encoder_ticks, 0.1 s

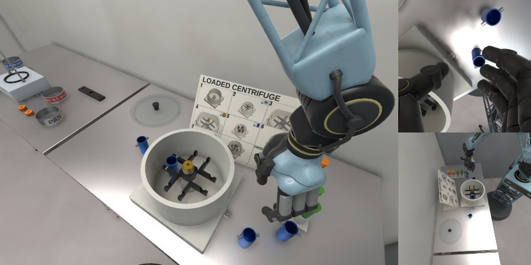R joints 25 37 -51 123 44 42 67, 268 -485 222, 0 1 -100, -99 -12 0, 48, tips 0 -37 176, 30 34 178, 0 35 178, -30 34 178. Torso joints 580. Camera 111 -277 640, 66 -13 -74, -18 -98 1
2334,2464,1466,3448,2550,2524,2806,48,0,-37,176,30,34,178,0,35,178,-30,34,178,580

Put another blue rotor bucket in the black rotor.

2430,2495,1512,3413,2563,2507,2696,47,0,-36,176,30,34,178,0,34,178,-30,33,178,580
